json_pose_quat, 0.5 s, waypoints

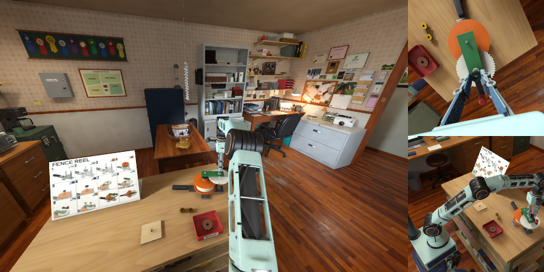R 603 -275 185, 0 0 -100, 90 -43 0, 27. Camera 5 98 683, 84 -37 -39, -40 -92 0
{"arm": {"position": [0.603, -0.275, 0.185], "rotation": [0.000, -0.846, -0.533, -0.002], "gripper": 0.027}}

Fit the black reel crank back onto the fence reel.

{"arm": {"position": [0.603, -0.274, 0.179], "gripper": 0.014}}
